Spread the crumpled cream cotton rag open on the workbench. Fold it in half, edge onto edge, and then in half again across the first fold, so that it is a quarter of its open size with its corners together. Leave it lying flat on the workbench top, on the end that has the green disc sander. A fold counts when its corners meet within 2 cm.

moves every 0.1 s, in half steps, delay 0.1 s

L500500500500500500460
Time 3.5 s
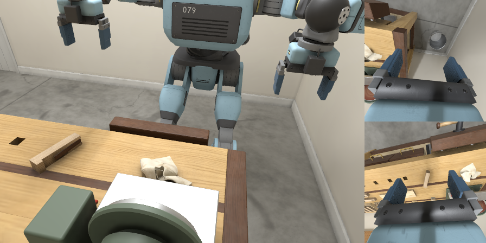C534 R436552414500600500598500482094e374519491 L572567383500600500598500482094e653533440

L487502496500500500460
L468504490498500500460
L441508480496498501469
L420510472494498501500
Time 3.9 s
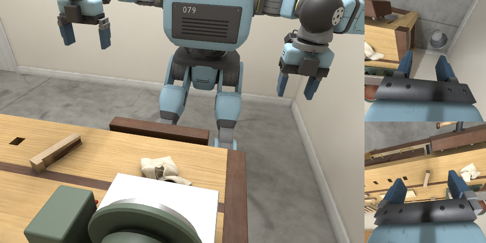C534 R436552414500600500598500482094e374519491 L567567381500600499598500482052e650533439

L409512468492498501500
L406514466492498501500e420500464
L409514468492498501500e417498469
L407514468492498501500e416500473
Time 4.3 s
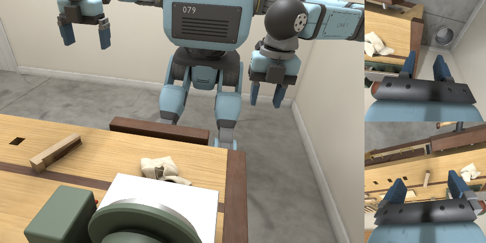C534 R436552414500600500598500482094e375519491 L547570374499600494599500484042e634534431

L406516466492498501500e412502478
L408518466492498501500
L409520468492496501500
L409522468492496501500
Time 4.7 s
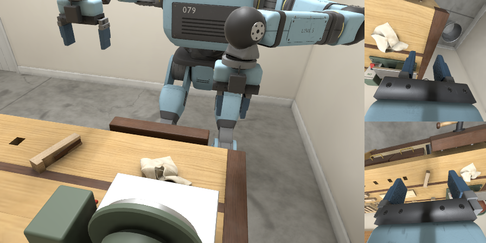C534 R436552414500600500598500482094e375519491 L527574367498599489599500486042e615535426

L409526468490498502500
L411532470490498502500e402510498
L415540471492498501500e399510502
L420548472492498501500
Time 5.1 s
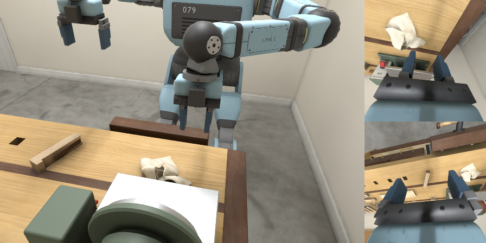C534 R436552414500600500598500482094e375519491 L507580360498599484599500488042e593537424

L441548478492498501500
L472540489
L493524495496500501500
L500510498
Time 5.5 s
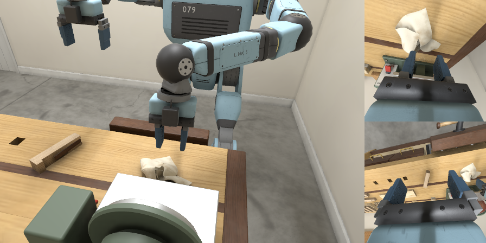C534 R436553414500600500598500482094e374519491 L496590356498598480599500489042e577542426

hold
hold
R500500498500500500462 L500502500500500500496
R503502495503504495500 L499512496
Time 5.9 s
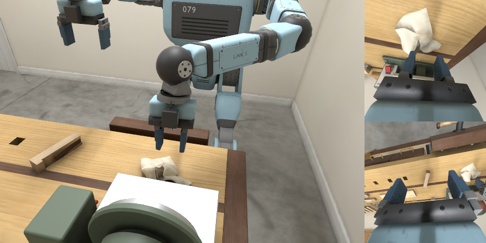C534 R436552414500600500598500482094e374519491 L496591356498598479599500489042e577542426

R504502491506506491500 L501526494
R503504485510510486500 L500544490
R507506480513514481500 L502556487
R509506480514514479500 L500562488
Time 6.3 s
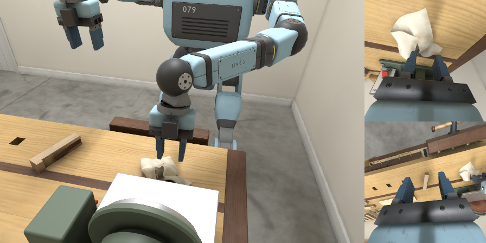C534 R437553411509599506597493476056e375520490 L496598354498598479599500489038e575545427

R509506480514514479500 L500560488
R507504480512514479500 L498542490
R507504480512514479500 L501526494500500500462
R509504480515514481500 L500512498
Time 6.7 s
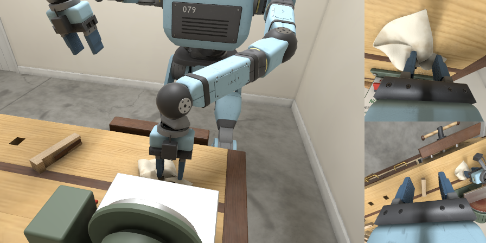C534 R439554407526596514591481464056e378524486 L496609352498598479599500489038e571552429

R511506480515516481500
R511506480512516479500
R509504480512514479500
R508506478514514479500
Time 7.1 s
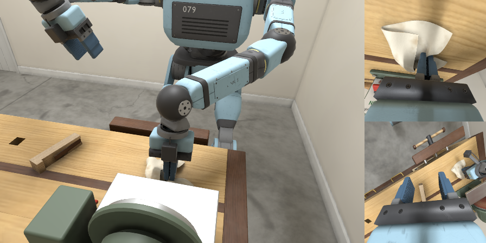C534 R441555402542589520583472451056e380528483 L496609352497598479599500489002e570552429

R510506478514514479500
R511506480513514481500
R509506482513514481500
R506502487508510488500
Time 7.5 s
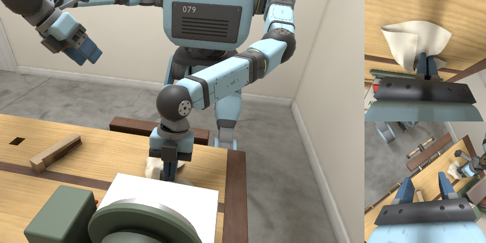C534 R443556398557579524572466439056e383532480 L496610352498598479599500489002e570552429

hold
hold
hold
hold
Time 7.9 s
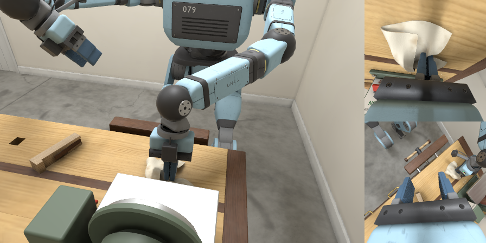C534 R444556397560576524569465437056e384534479 L496609352498598479599500489002e570552429

R504504491506506491500 L500492500502492502500e502486498
R509504482511512482500e509514492 L500478502505484503500e501480496
R511506480514514479500e510514490 L500464502509478506500
R511506480514514479500 L500454502512472508500
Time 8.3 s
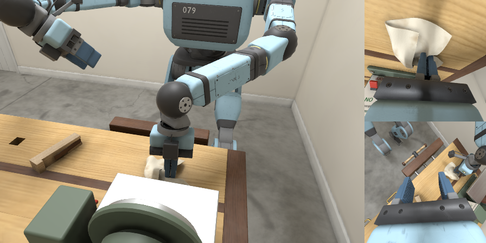C534 R445557394568569524562463431056e385536478 L496606352497598482600502497002e570550429

R512506479514514479500 L505450503512468508500
R512506479512516479500 L503448506512468508500
R512506479513516481500 L505450505512468508500
R513506481515514481500 L505452507512468508500
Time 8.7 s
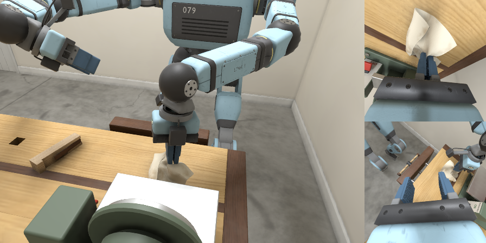C534 R448558390581555523548463420056e387541476 L497595353495599490597508521002e571546428

R515506481514514479500 L507450507512468510500
R513506481512516479500 L509452506512468510500
R513508481512516479500e511546496 L510452508512470508500
R515506481514514479500e518556497 L508452511512470508500
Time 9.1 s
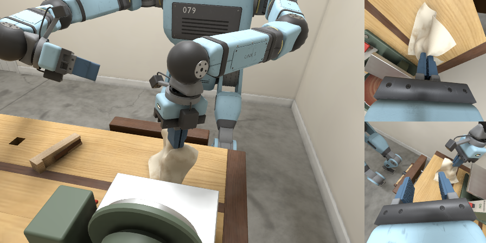C534 R450559385590539518532466412056e389546475 L499584355489599496589511545002e574542427

R515508483514514479500e516552499 L510452510512468508500
R513508483512514479500e514550501 L512454510512468508500
R516508485514514479500e517552503 L512452512512468508500
R517508483514516479500e519556505 L514454512512468508500
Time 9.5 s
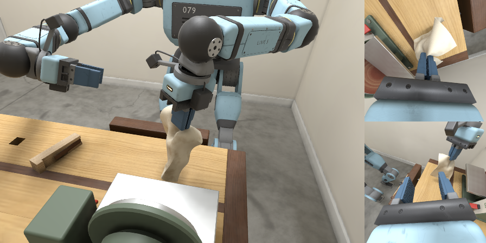C534 R454561382597523511518472406056e393558475 L501574357483599502574511566002e580539426

R516508485514516479500e518554507 L514454512512468510500
R516508487514514479500e520552507 L514454512512470510500
R516508487513514481500e522552508 L514454512512470508500
R518510487513516481500e522554510 L516454511512468508500
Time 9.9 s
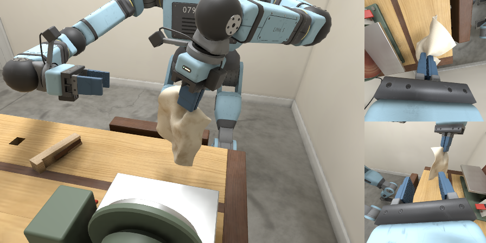C534 R457563378600506502503481402056e397570476 L504563360476597505555509583002e587536425

R518510489514516479500e523554512 L517456513512468508500
R516510489514514479500e519546513 L517456515512468508500
R517510491514514479500e521548514 L519456515512468508500
R517510493512514479500e523550516 L517458513512470508500
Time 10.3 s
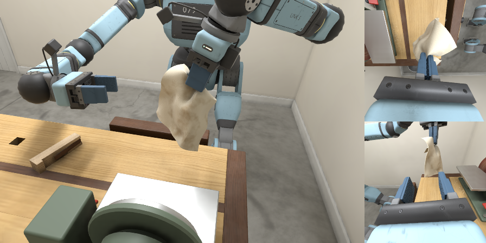C534 R461565375599492490490492401056e402581478 L508553363468595507533504594002e594534424

R513508494509512484500e519538513 L514468510509478506500
R508504497506506491500 L507480507505486505500
R504502499 L504492501
hold
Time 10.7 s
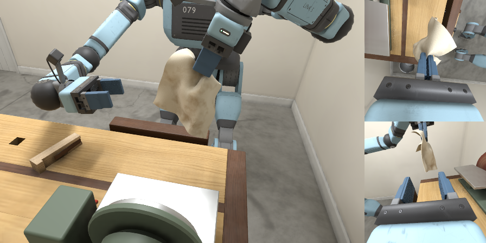C534 R463566375597483483483500402056e406588481 L511547365463593507518500598002e600534424

R500500500500502500500
hold
hold
hold
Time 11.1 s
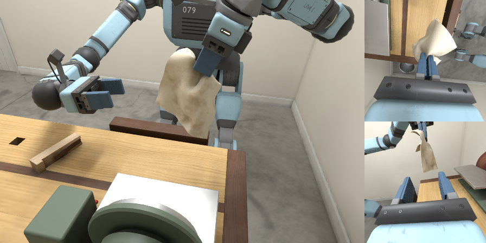C534 R464566375597483482482500402056e406589481 L511547365463593507518500598002e600534424

hold
hold
R500502500500500500490
R509504502498506498500
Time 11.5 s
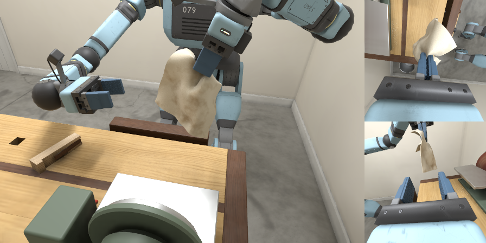C534 R464566375597483482482500402056e405589481 L511547365463593507518500598002e600534424

R519506505496512499500
R530510509494520499500
R539512511491528498500
R543512510491530496500
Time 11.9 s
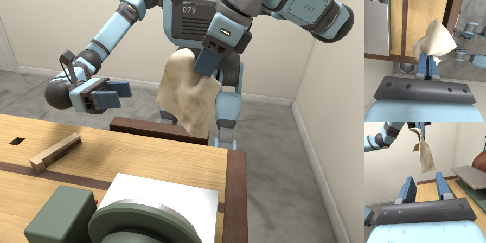C534 R469568376594481471470497405046e406593485 L511547365463593507518500598002e600534424

R542510508491528496500
R543508504491528496500
R545506500491530498500
R539500493493526497500
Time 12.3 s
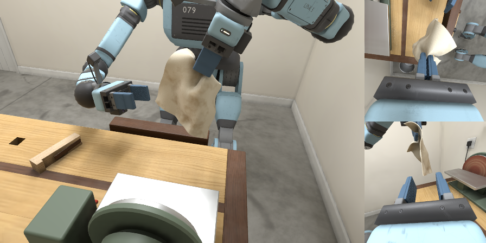C534 R478570377585476453449491414046e409603492 L511547365463593507518500598002e600534424

R532496488493520497500
R527494483496512499500 L500500500
R525492481
R525490481e512488479
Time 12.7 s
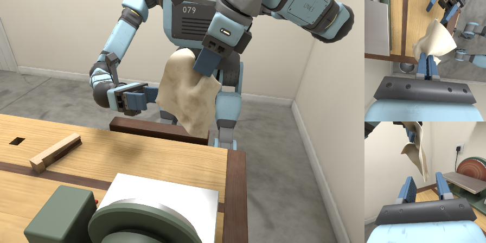C534 R485569374577473443439489422046e415608492 L511547365463593507518500598002e600534424

R525492483e512488479
R520494486e511492484
R512496490
R507498495
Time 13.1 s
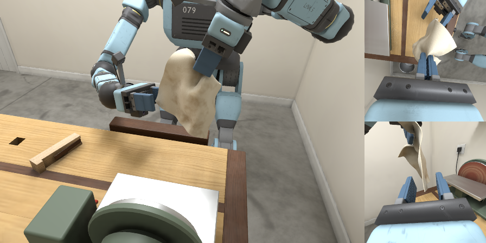C534 R490568371578473443439489422046e418605487 L511547365463593507518500598002e600534424

hold
hold
R498500500500500500460
R500500500500500500460
R500500500500500500460
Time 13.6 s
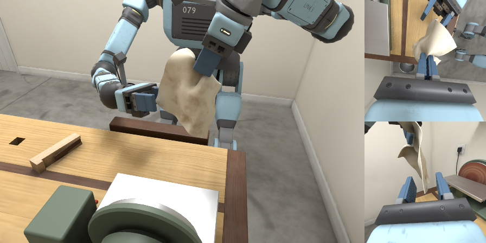C534 R491568370578473443439489422046e419605487 L511547365463593507518500598002e600534424

R500500500500500500468
hold
hold
hold
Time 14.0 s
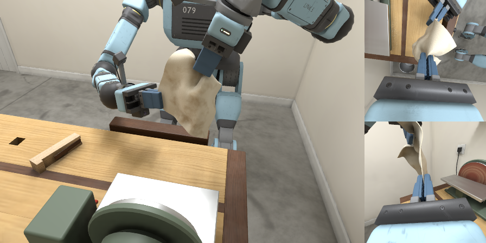C534 R491567370578473443439489422002e419605487 L511547365463593507518500598002e600534424

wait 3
L500498500500500500516
R500498500 L502496500500500500522e502492500
R500496500503500508500e498498500 L502494500501500504500e508494501
R498494500507498515500e453460488 L502490500502500510540
